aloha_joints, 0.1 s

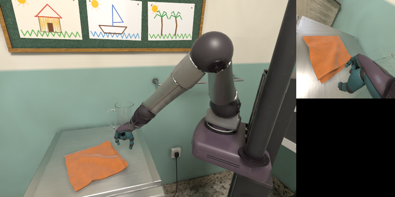R joints -80 49 -56 124 125 18 -81, 450 209 90, 2 0 -100, 99 12 2, 35, tips 15 12 125, 15 81 125, 7 44 75, -10 41 65, -21 39 60. Torso joints 753. Camera 35 695 576, 47 -81 -36, -86 -51 1
[-1.404, 0.860, -0.978, 2.166, 2.188, 0.319, -1.415, 0.37, 0.015, 0.012, 0.125, 0.015, 0.081, 0.125, 0.007, 0.044, 0.075, -0.010, 0.041, 0.065, -0.021, 0.039, 0.060, 0.753]

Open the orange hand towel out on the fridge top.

[-1.271, 0.923, -0.857, 2.029, 2.196, 0.159, -1.266, 0.36, 0.015, 0.012, 0.125, 0.015, 0.082, 0.125, 0.007, 0.044, 0.075, -0.010, 0.041, 0.066, -0.021, 0.039, 0.060, 0.753]
